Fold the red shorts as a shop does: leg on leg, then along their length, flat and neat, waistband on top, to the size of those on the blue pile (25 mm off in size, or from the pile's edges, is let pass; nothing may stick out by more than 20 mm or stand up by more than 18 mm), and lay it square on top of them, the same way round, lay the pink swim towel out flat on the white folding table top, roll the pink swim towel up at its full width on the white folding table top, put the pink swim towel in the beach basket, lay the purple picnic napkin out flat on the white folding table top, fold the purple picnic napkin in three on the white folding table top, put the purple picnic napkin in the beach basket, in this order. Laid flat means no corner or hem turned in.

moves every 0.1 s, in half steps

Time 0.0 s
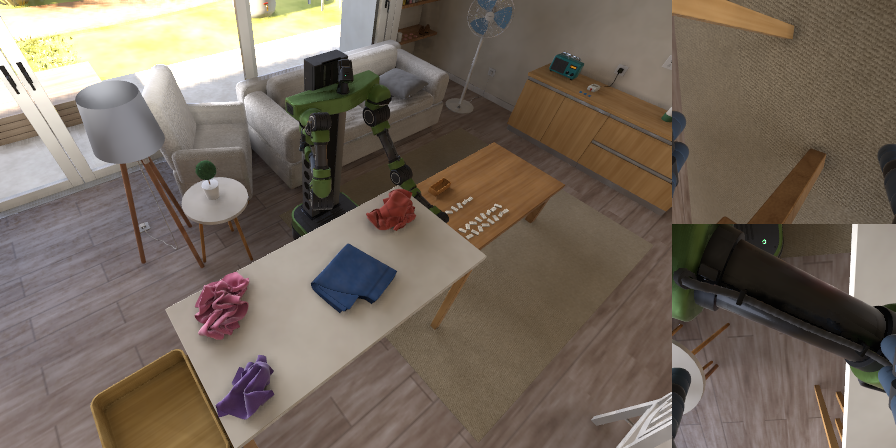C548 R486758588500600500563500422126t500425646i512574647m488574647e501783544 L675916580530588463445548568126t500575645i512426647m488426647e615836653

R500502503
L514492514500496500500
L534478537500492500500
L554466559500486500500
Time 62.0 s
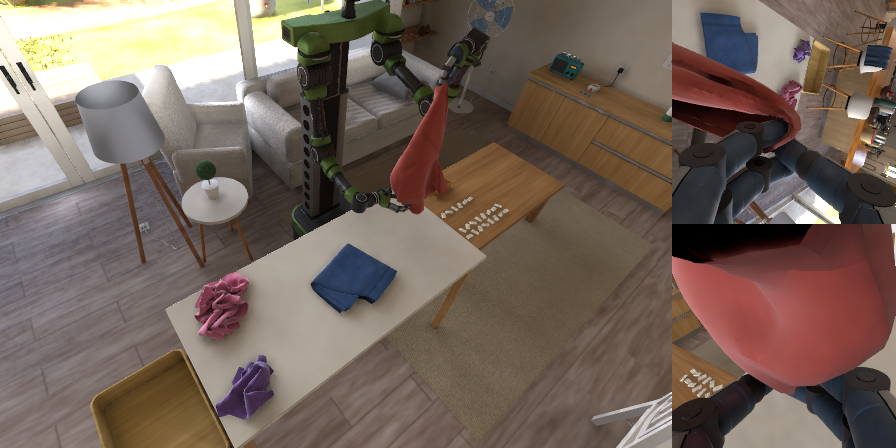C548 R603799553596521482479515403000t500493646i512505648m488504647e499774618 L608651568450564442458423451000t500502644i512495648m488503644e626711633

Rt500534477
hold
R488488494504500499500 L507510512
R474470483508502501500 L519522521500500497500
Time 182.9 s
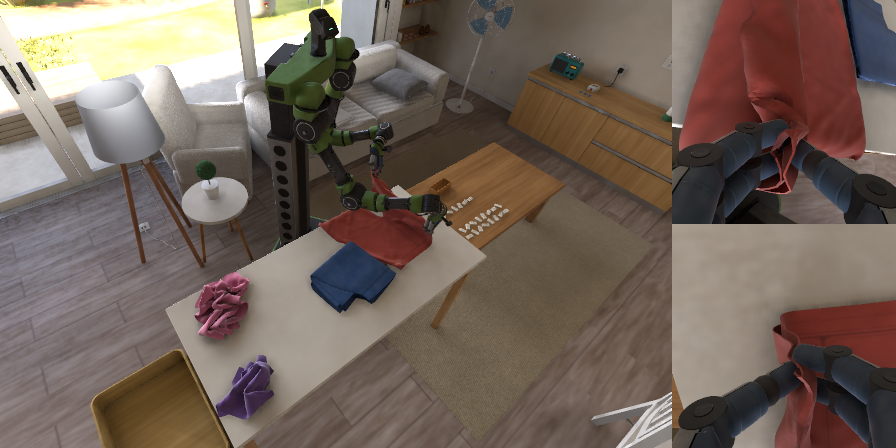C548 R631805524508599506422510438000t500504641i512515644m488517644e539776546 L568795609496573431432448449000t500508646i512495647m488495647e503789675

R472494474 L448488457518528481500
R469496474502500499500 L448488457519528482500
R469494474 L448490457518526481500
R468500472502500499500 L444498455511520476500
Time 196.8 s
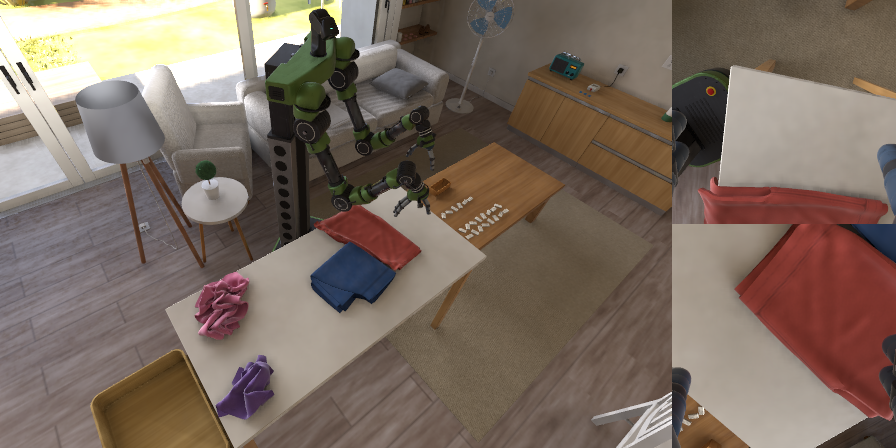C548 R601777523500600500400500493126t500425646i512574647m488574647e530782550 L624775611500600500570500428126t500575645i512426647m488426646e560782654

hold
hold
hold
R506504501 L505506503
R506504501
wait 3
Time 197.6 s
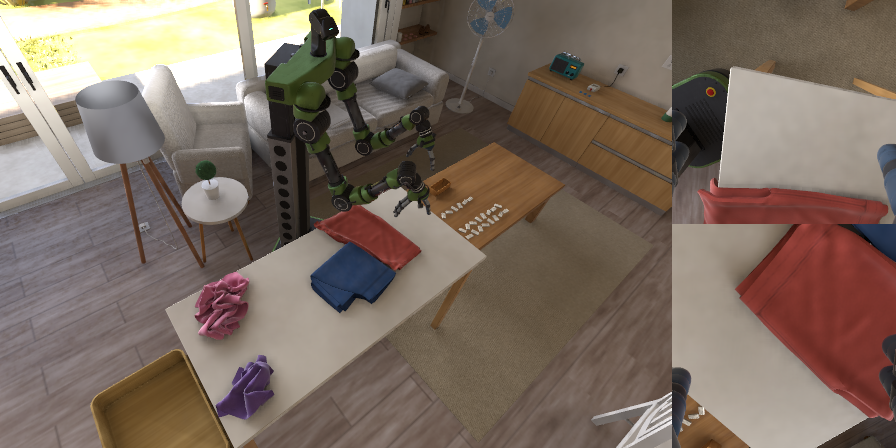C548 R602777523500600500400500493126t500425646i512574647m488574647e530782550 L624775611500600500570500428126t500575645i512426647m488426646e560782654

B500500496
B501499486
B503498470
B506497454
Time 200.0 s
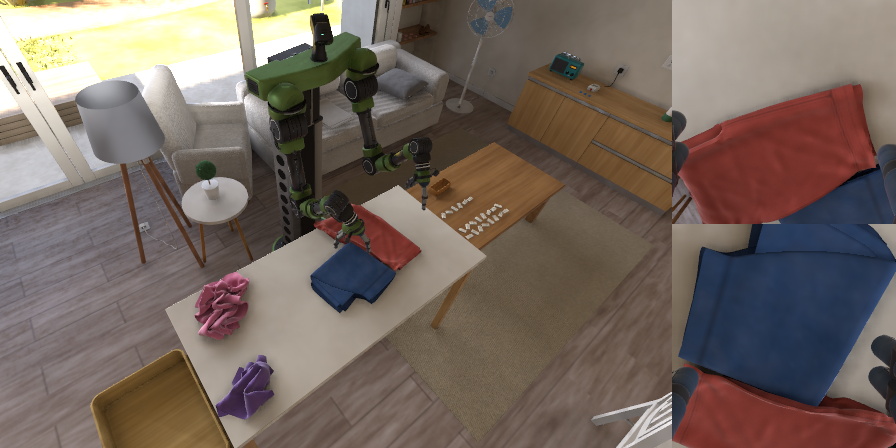C548 R533787479505600494403506522118t500431646i512566647m488566647e484788544 L609775546500600500531500405126t500575645i512426647m488426646e570783614

R401556517489474496500t500504500i500496500m500496500
R400556518489474496500t500504500i500496500m500496500
R400554518489474496500t500504500i500496500m500496500
R400556518488474494500t500504500i500496500m500496500
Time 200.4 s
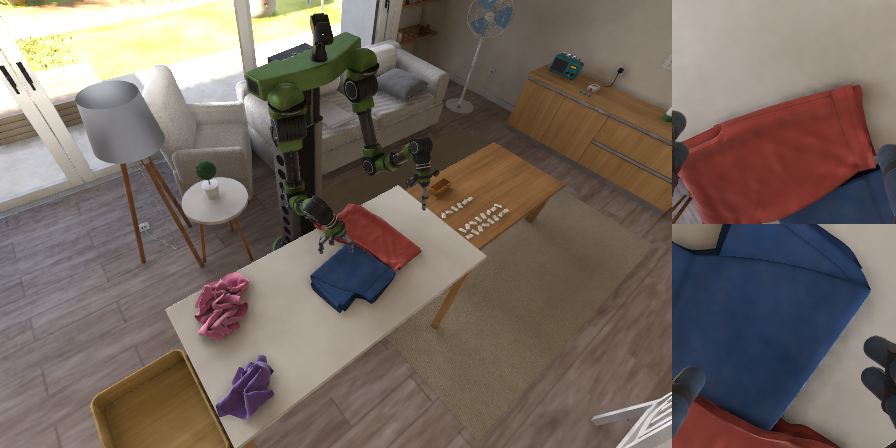C548 R516796481509599489401510507108t500436646i512562647m488561647e473791557 L609775546500600500531500405126t500575645i512426647m488426646e570783614

R406564520486476496500t500504500i500496500m500496500
R413574523483476495500t500504500i500496500m500496500
R419580526482476494500t500504500i500496500m500496500
R420582528479476493500t500504500i500496500m500496500
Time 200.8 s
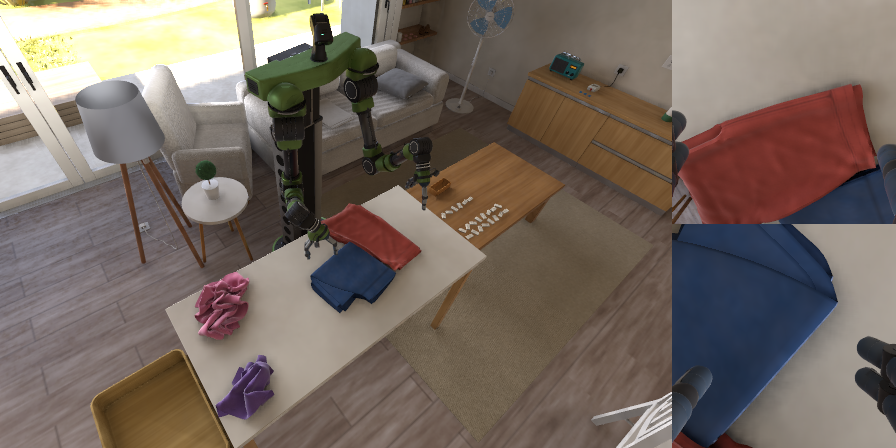C548 R503805483514597483401513495100t500440646i512558647m488557647e469791572 L609775546500600500531500405126t500575645i512426647m488426646e570783614

R420584528479476493500t500504500i500496500m500496500
R424580527479478493500t500504500i500496500m500496500
R446558519486484496500t500504500i500496500m500496500
Rt500504500i500496500m500496500
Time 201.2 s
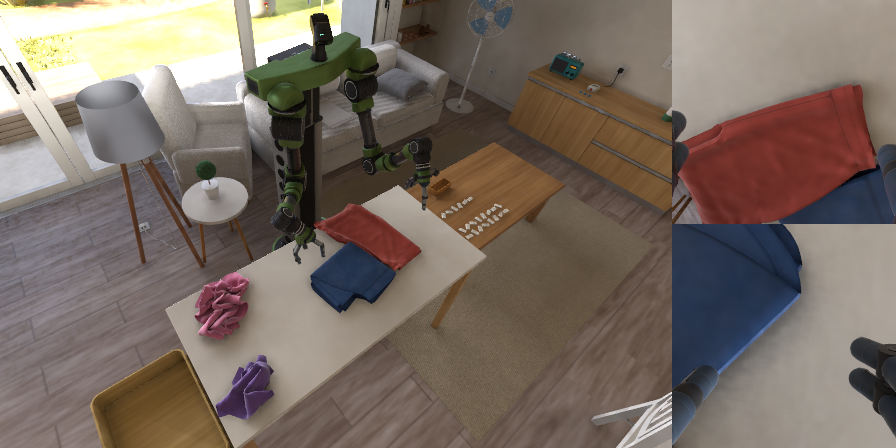C548 R491818487522594474403517480090t500445646i512553647m488552647e472789585 L609775546500600500531500405126t500575645i512426647m488426646e570783614

R491514505t500504500i500496500m500495500
Rt500504500i500496500m500495500
Rt500504500i500496500m500495500
Rt500504500i500496500m500495500
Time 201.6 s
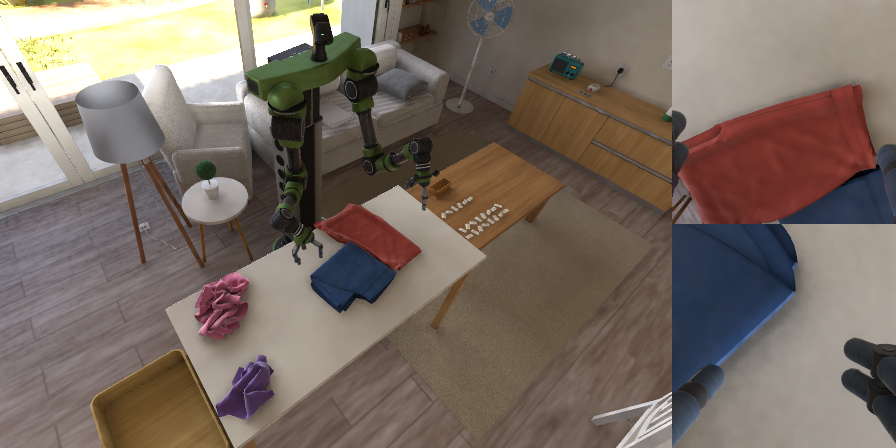C548 R490819487522594474404516479080t500450646i512548647m488547647e473788586 L609775546500600500531500405126t500575645i512426647m488426646e570783614

R502500503t500504500i500496500m500495500
Rt500504500i500496500m500495500
Rt500504500i500495500m500495500
Rt500504500i500495500m500495500
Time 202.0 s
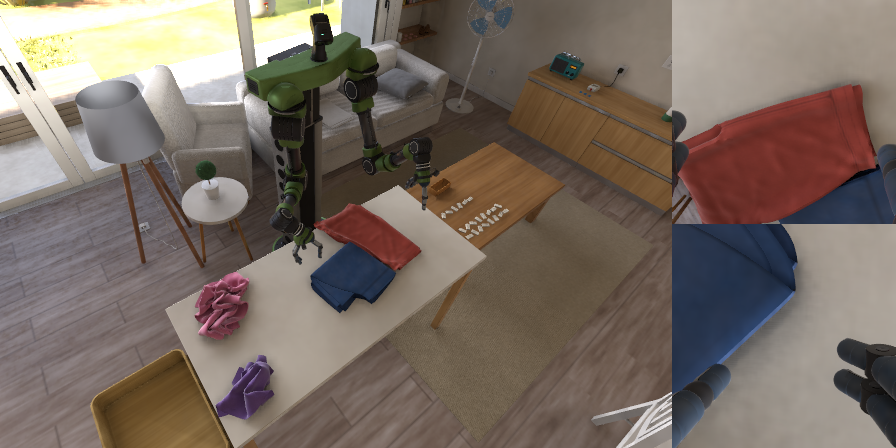C548 R490819487521594474404516479071t500455646i512544647m488541647e473788585 L609775546500600500531500405126t500575645i512426647m488426646e570783614

Rt500504500i500495500m500495500
Rt500504500i500495500m500495500
Rt500505500i500495500m500495500
Rt500505500i500495500m500495500
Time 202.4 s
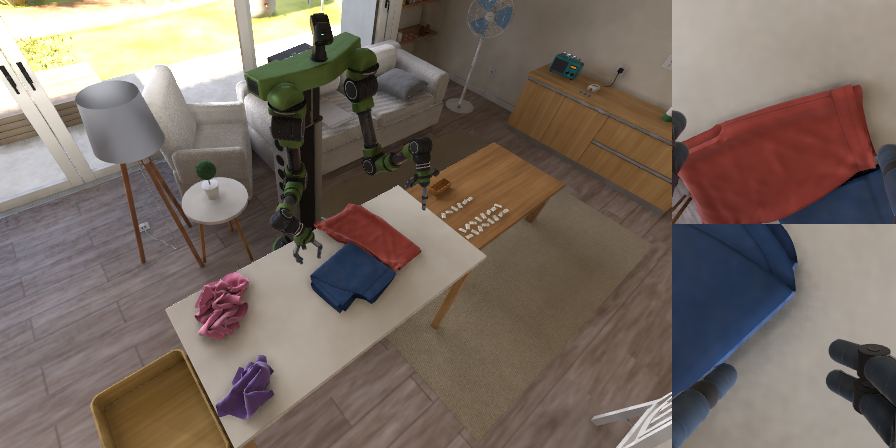C548 R490819487521594474404516479060t500459646i512538647m488536647e473788585 L609775546500600500531500405126t500575645i512426647m488426646e570783614

Rt500505500i500495500m500495500
Rt500505500i500495500m500495500
Rt500505500i500495500m500495500
Rt500505500i500495500m500495500
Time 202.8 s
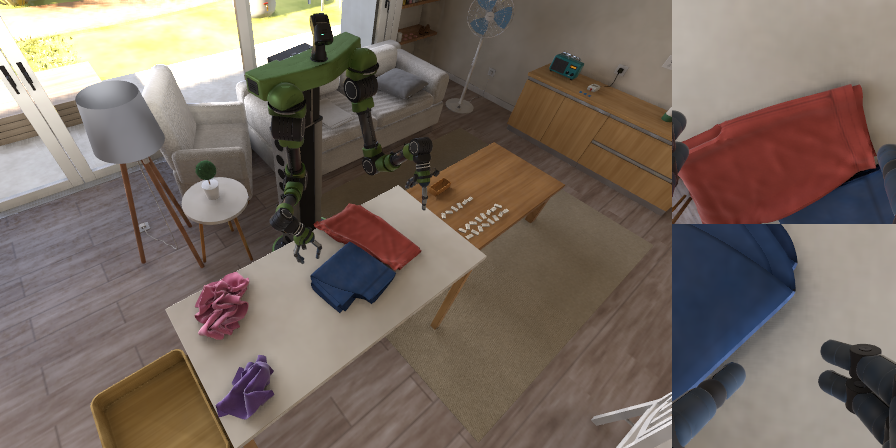C548 R490819487521594474404516479051t500464646i512533647m488531647e473788585 L609775546500600500531500405126t500575645i512426647m488426646e570783614

Rt500506500i500495500m500495500
Rt500506500i500494500m500495500
Rt500506500i500494500m500495500
Rt500506500i500494500m500495500
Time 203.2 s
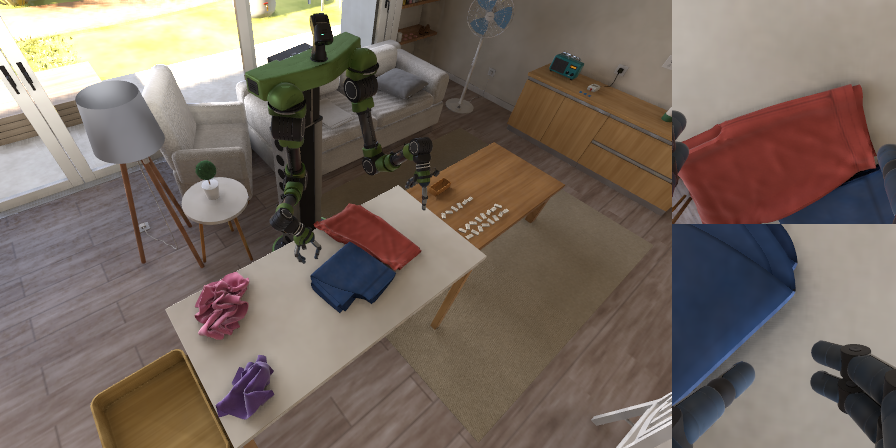C548 R490819487521594474404516479037t500472646i512526647m488525647e473788585 L609775546500600500531500405126t500575645i512426647m488426646e570783614

Rt500506500i500494500m500495500
Rt500506500i500494500m500495500
Rt500506500i500494500m500495500
Rt500506500i500494500m500495500
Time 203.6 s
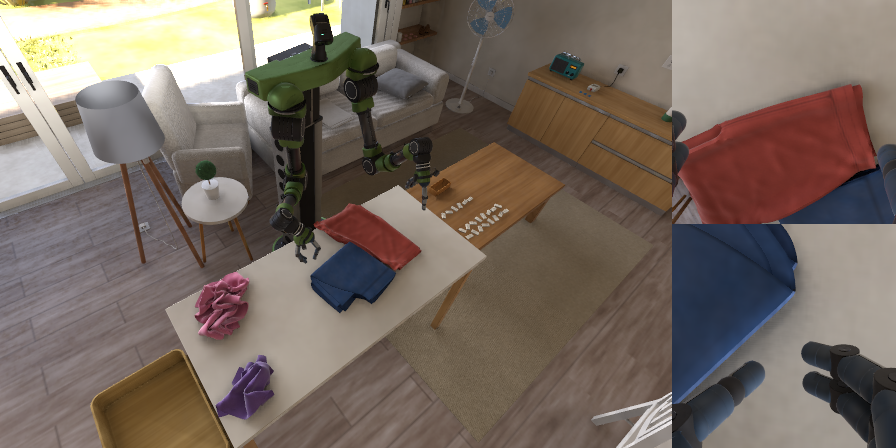C548 R490819487521594474404516479023t500479646i512520647m488519647e473788585 L609775546500600500531500405126t500575645i512426647m488426646e570783614

Rt500506500i500494500m500495500
Rt500506500i500494500m500495500
Rt500506500i500494500m500494500
Rt500506500i500494500m500494500
